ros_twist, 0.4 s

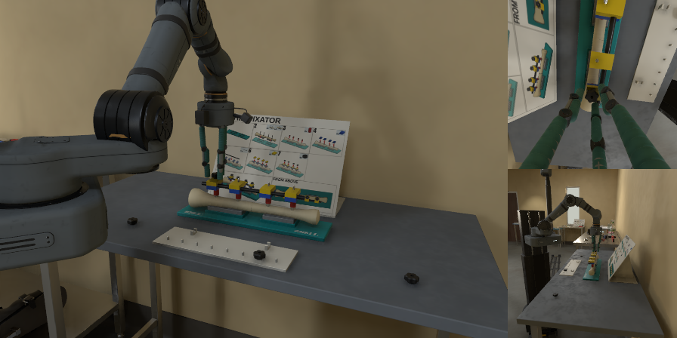R 486 321 979, 0 0 -100, 4 -100 0, 35. Base. Camera 109 -679 1273, 43 87 -26, 90 -44 2

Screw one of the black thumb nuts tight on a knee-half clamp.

twist: {linear: {x: 0.000, y: 0.000, z: 0.000}, angular: {x: 0.01, y: 0.00, z: -0.68}}
gripper: {position: 0.018}
cmd_vel: {linear: {x: 0.000, y: 0.000}, angular: {z: 0.000}}
